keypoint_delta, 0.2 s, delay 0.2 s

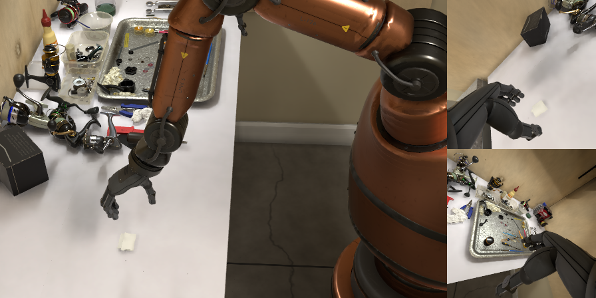R 14 814 1386, 0 100 0, -67 0 74, 81, tips 13 -10 103, 18 89 104, 3 90 105, -11 90 102. L -176 934 913, 15 99 7, 98 -16 11, 59, tips 13 -4 104, 18 -75 106, 3 -76 105, -11 -76 102. Camera 1038, 0 66 75, 100 0 0

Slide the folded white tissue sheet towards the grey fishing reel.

R500500500 L525445503506500500497502499t500500500i500500500m500500500r500500500
